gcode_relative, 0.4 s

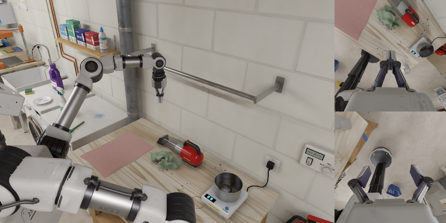R 564 -247 482, 0 0 -100, 0 -100 0, 96. L 505 625 499, 4 4 -100, 99 -15 3, 0. Camera 551 -549 1100, -1 87 -50, 100 0 -1

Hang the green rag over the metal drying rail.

T1 G91 G1 X0.0 Y0.1 Z0.0
T2 G91 G1 X19.4 Y2.6 Z-95.5 A4.4 B-0.8 C-12.2 S0.0
